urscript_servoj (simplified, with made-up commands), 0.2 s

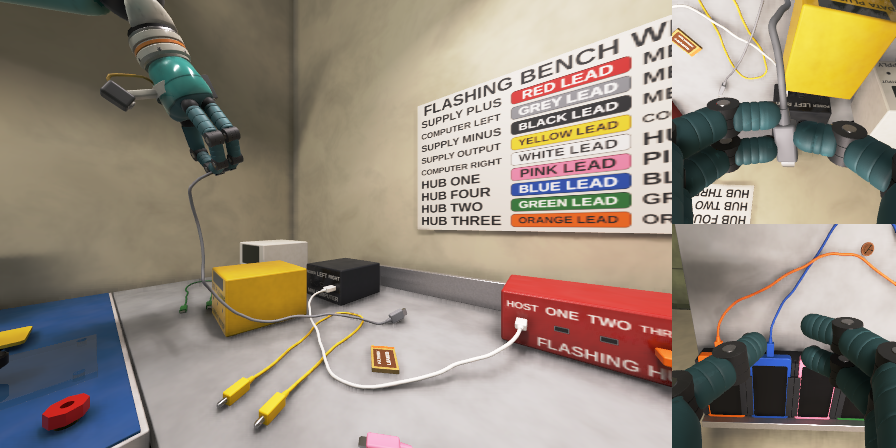R joints 97 124 -55 118 118 -99 -51, 333 -440 231, 0 0 -100, 26 96 0, 22, tips 0 -20 146, 12 19 147, -12 19 146. L joints 91 115 -41 125 -67 74 110, 435 319 263, 43 -19 -88, 39 92 0, 7, tips 0 14 129, 12 -10 130, -12 -11 130. Torso joints 405. Base. Head 22 0. Camera 182 34 186, 93 37 0, 37 -93 0
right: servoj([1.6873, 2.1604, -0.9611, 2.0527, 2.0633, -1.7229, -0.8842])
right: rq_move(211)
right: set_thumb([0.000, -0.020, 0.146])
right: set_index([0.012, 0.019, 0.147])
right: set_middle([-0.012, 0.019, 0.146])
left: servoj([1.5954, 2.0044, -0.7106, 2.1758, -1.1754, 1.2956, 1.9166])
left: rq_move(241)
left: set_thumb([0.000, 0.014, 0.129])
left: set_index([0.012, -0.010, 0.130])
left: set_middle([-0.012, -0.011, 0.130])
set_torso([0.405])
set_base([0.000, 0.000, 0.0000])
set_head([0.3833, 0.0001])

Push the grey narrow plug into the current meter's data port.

right: set_middle([-0.012, 0.020, 0.147])
left: servoj([1.5554, 2.0468, -0.7485, 2.1750, -1.1586, 1.3007, 1.8703])
left: rq_move(255)
left: set_thumb([0.000, 0.008, 0.126])
left: set_index([0.012, -0.006, 0.128])
left: set_middle([-0.012, -0.007, 0.128])
set_head([0.3806, 0.0001])
